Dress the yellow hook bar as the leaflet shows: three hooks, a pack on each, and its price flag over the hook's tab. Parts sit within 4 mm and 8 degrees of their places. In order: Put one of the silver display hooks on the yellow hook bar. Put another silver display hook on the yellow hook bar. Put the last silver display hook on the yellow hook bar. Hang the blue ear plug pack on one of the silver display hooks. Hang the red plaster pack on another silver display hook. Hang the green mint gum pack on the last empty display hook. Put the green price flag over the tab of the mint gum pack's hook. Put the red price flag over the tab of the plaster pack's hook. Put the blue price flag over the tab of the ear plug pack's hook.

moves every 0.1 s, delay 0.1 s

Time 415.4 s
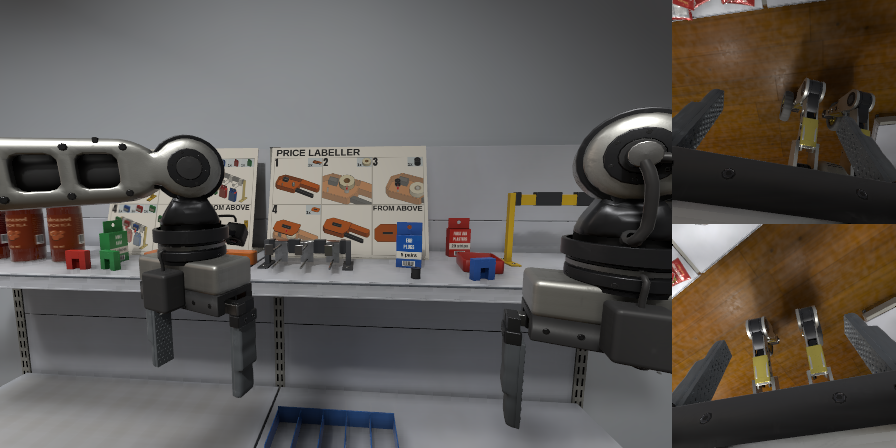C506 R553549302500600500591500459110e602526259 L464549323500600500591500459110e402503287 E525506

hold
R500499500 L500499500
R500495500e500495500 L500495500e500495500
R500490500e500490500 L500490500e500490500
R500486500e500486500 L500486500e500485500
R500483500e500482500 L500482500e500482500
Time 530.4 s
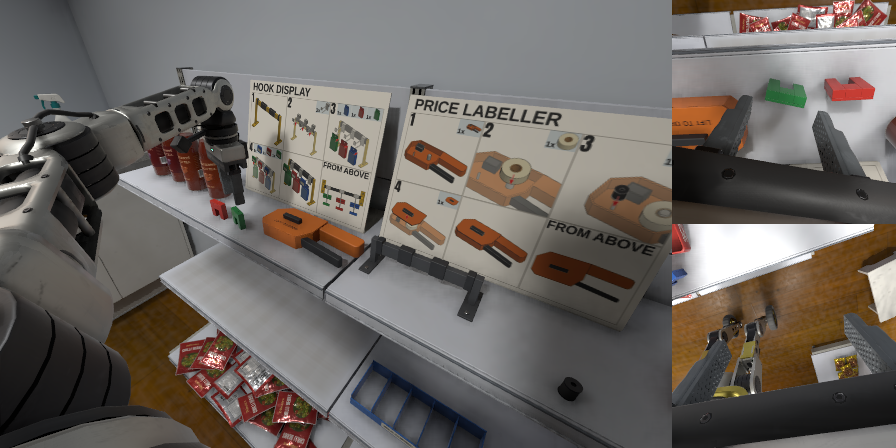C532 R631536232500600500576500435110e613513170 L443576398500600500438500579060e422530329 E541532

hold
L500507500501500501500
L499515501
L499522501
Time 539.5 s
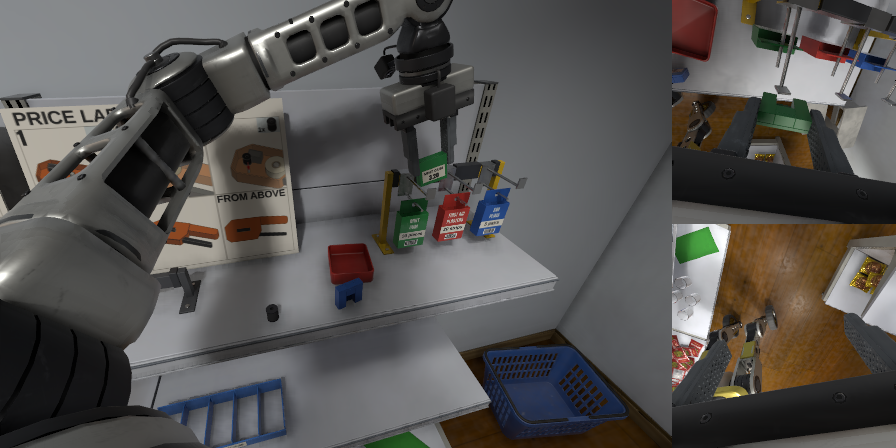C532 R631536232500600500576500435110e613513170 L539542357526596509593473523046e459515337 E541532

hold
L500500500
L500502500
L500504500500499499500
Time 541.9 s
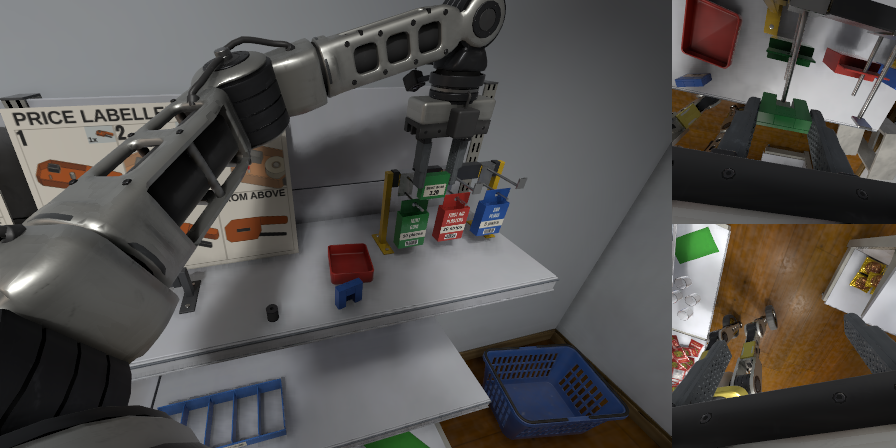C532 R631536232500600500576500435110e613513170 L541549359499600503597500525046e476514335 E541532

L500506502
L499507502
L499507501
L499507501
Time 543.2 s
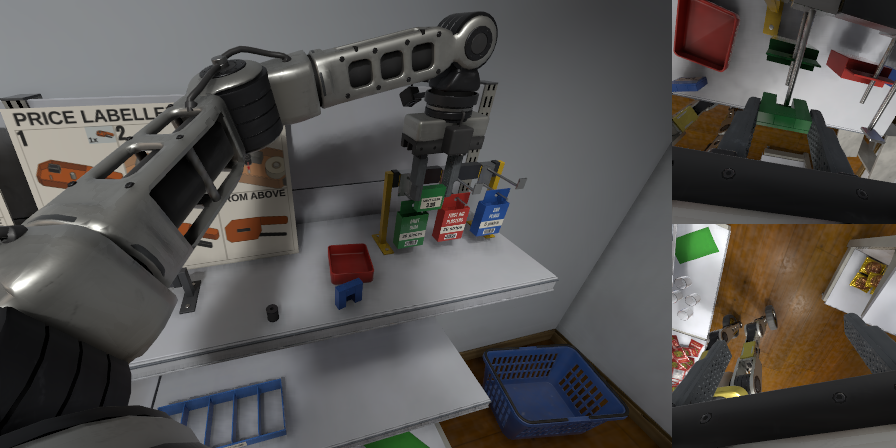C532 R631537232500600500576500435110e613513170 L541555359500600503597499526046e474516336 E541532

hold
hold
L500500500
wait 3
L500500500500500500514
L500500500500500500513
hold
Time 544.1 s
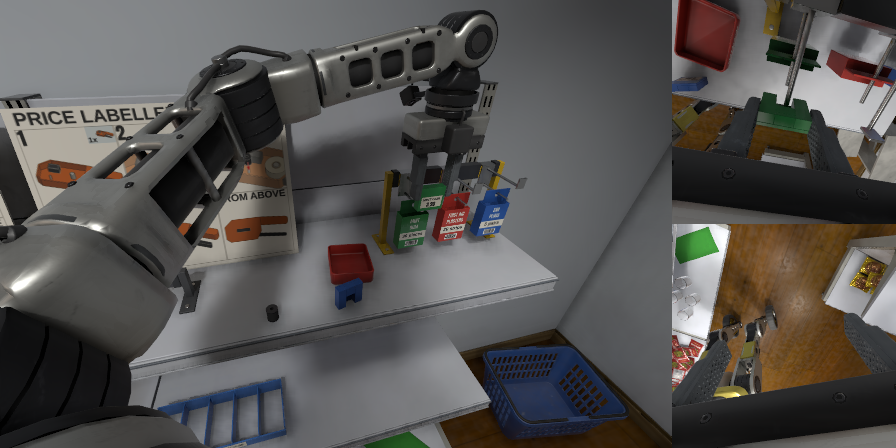C532 R631537232500600500576500435110e613513170 L541555359500600503597500525047e474516336 E541532

hold
L500498500
L500489501
L500480501
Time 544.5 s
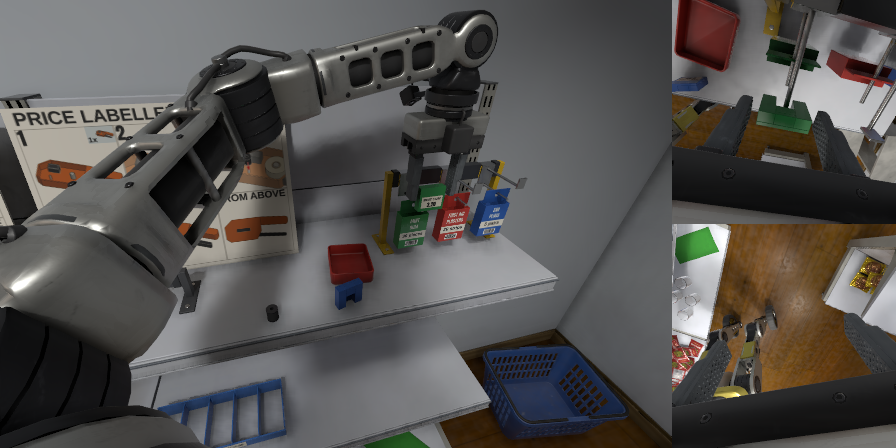C532 R631537232500600500576500435110e613513170 L541554359500600503597500526060e474515336 E541532

L497474502
L491475504
L480487507
L470501511
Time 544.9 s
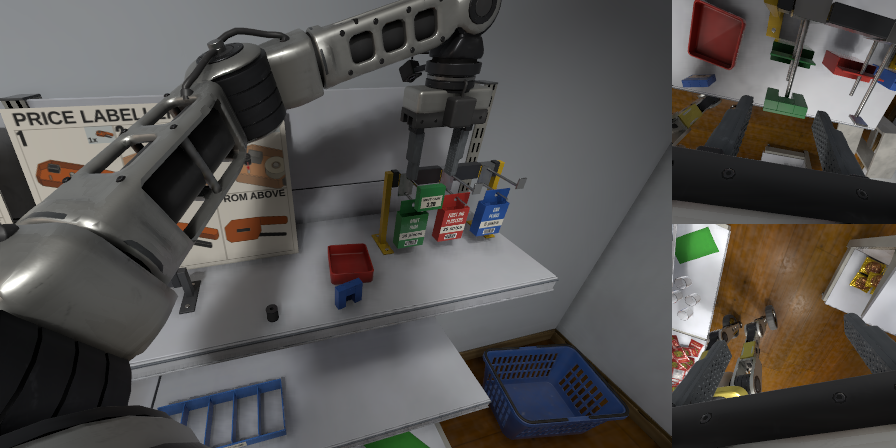C532 R631537232500600500576500435110e613513170 L539545360500600503597500526059e475512335 E541532

L461510514500500500505
L457514515e461508505
L456515516500500500497
L456515516
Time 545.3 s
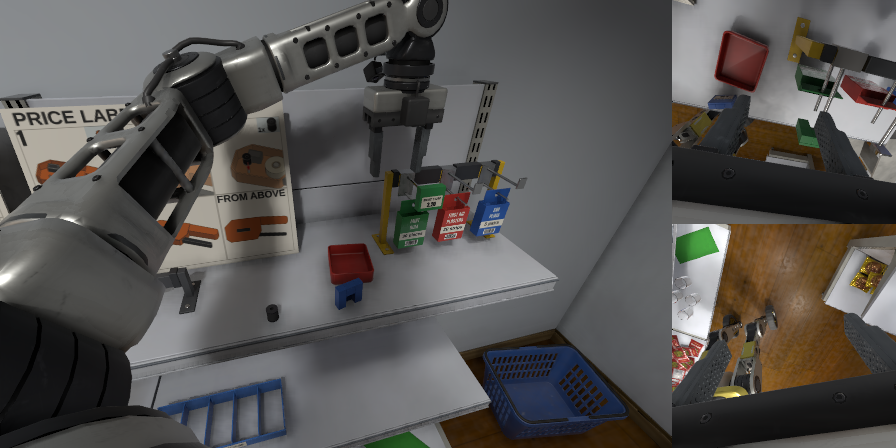C532 R631537232500600500576500435110e613513170 L524547365500600504597499525064e461514337 E541532

L456515517
L456515519
L457514518
L461512515
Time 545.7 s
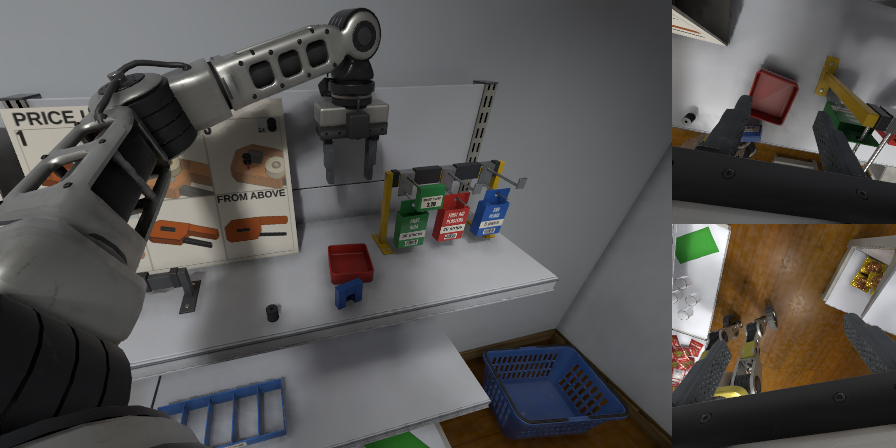C532 R631537232500600500576500435110e613513170 L505554373500600504597499525060e445520337 E541532

L469510512
L479508508e488502497
L490504504
hold
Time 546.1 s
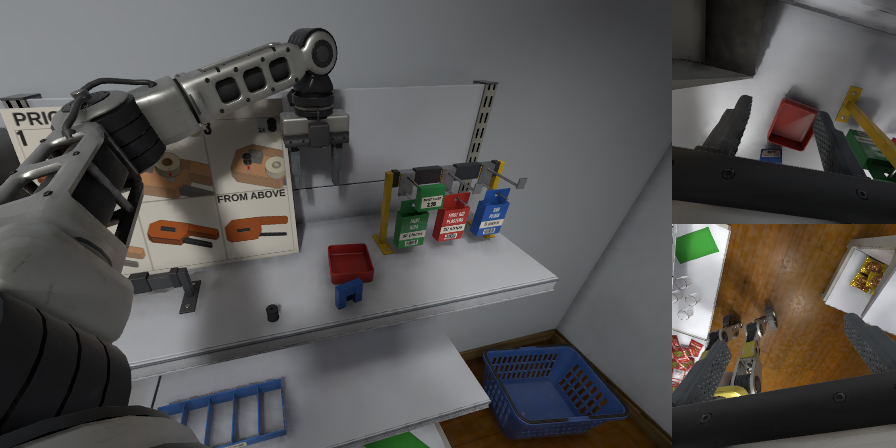C532 R631536232500600500576500435110e613513170 L491559378500600503597499525060e436523335 E541532

hold
hold
hold
B496500497
B486500490
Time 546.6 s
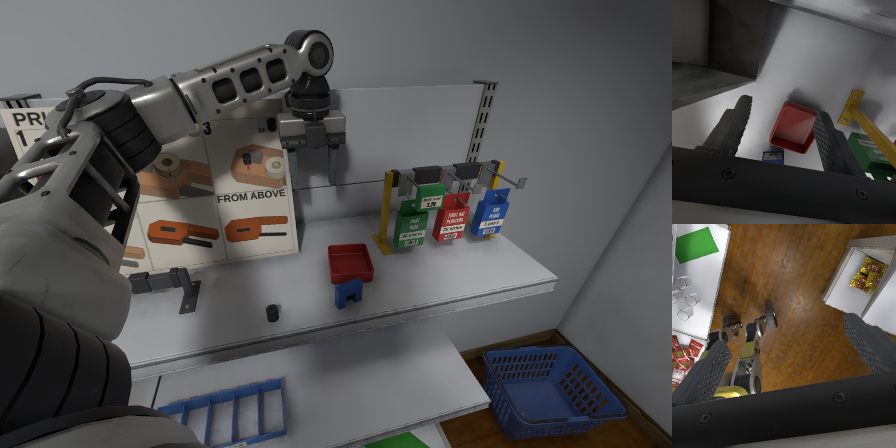C532 R631537232500600500576500435110e613513170 L491559378500600504597499525060e435523334 E541532

B473500481
L498499498500500500500 B460501472
R499499497 L499499498 B450502464
R499499498 B442502458
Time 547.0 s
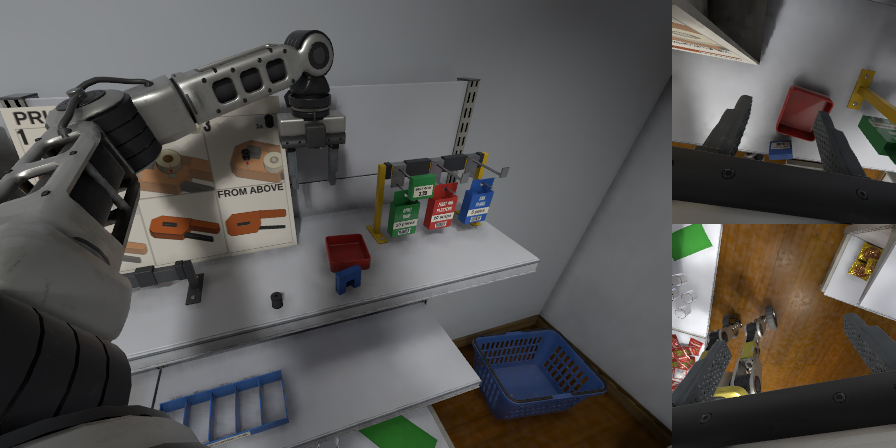C532 R631537232500600500576500435110e615513174 L490559378500600503597500526060e435523336 E540532

B438502455
L500499499 B437503455
B440503457
B445502460
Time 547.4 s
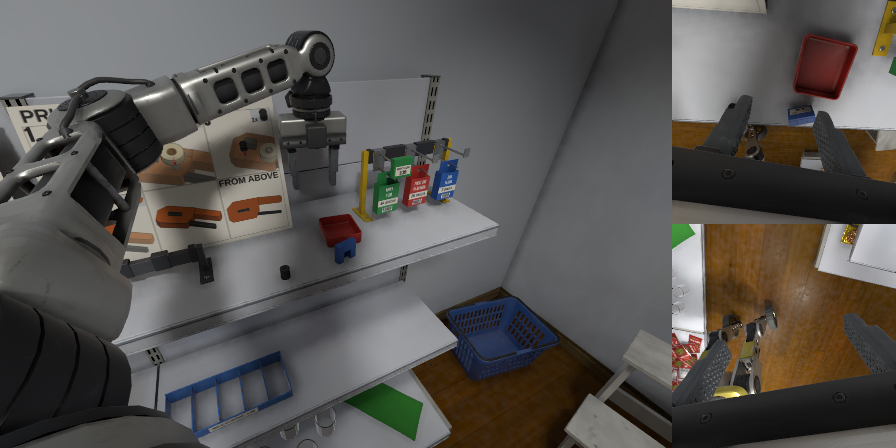C532 R631537232500600500576500435110e615513175 L491559378499600503597500525060e436523337 E540532

B454502466
B464501474
B477500483
R501501503 L500502502 B490500492
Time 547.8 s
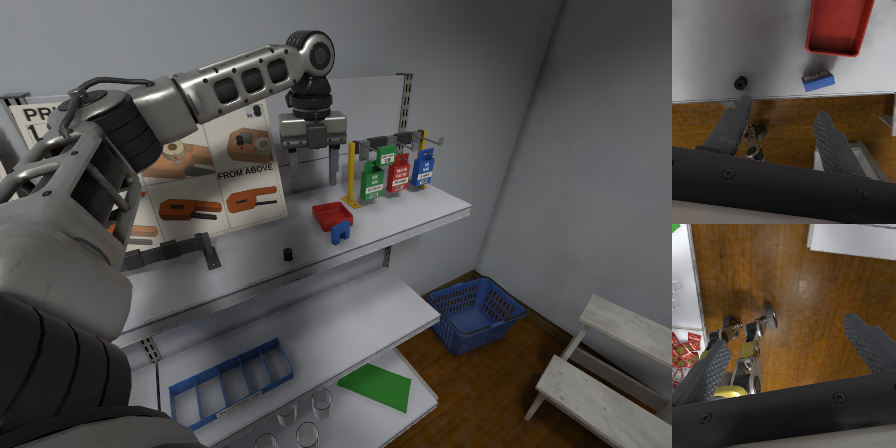C532 R631536232500600500576500435110e614514172 L491559378500600503597499525060e436523336 E541532

B499500503
B501500513
B501500523
R499499500 L498499499 B501500532
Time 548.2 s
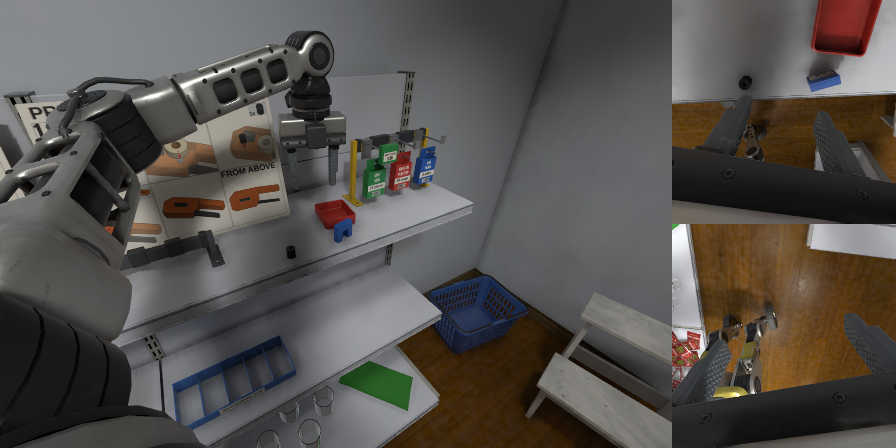C532 R631537232500600500576500435110e612513169 L491559378499600503597500526060e436523335 E540532

L498499500 B501500542
B500500550
R499500501 B500500558
L499500500 B501500564
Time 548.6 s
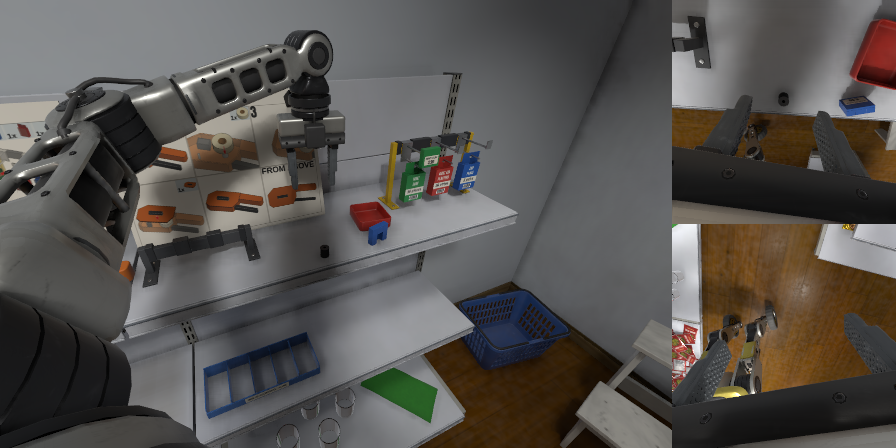C532 R631537232500600500576500435110e611513168 L490559378500600503597500526060e438523336 E540532

L499500500 B502500570
B502500575
R500500501 B502500579
L499500499500499500500 B502501581
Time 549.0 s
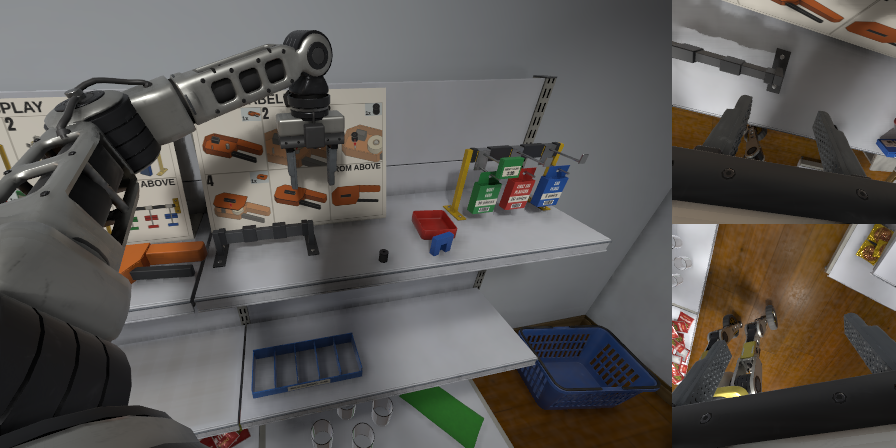C532 R631537233500600500576500435110e611513167 L490559378500600503597500526060e438523336 E540532

B502501582
B502500581
B502500580
B502500577
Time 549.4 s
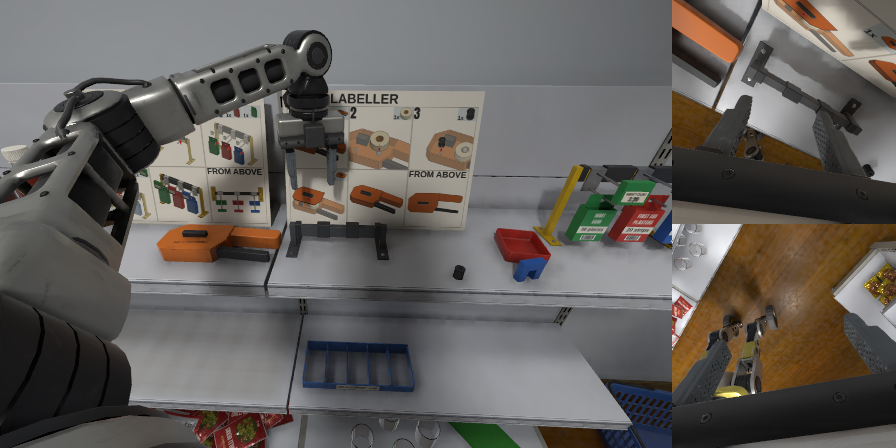C532 R631536233500600500576500435110e611513167 L490559378500600503596499526060e438523336 E541532

B502500574
B501500569
R500500499 B501500563
B501500556
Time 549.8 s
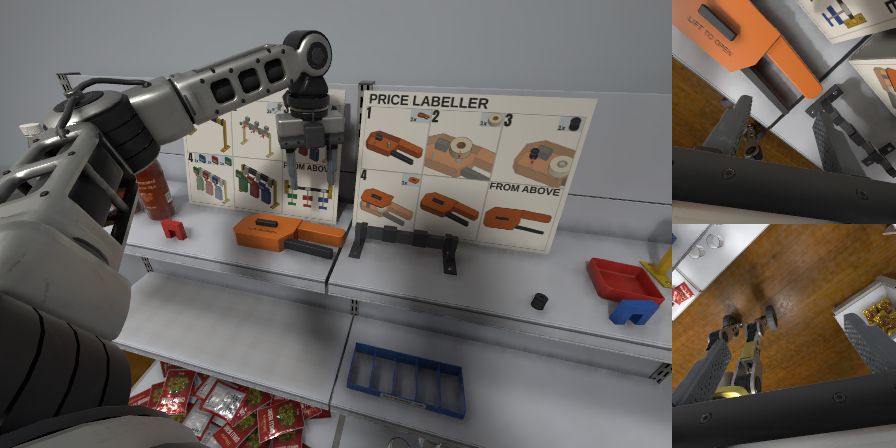C532 R631537233500600500576500435110e611513168 L490559378500600503596499526060e437523336 E541532

L501500500 B501500548
B501500539
R500500499 L501500500 B501500530
B501500520
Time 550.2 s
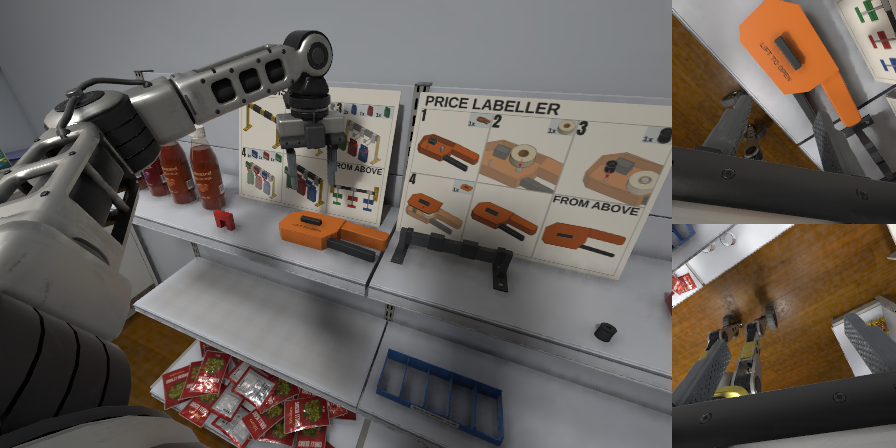C532 R631536233500600500576500435110e612513169 L490559378500600503596499526060e436523335 E541532

L501500500 B500500510
R501500499 L502500500500501500500
hold
hold
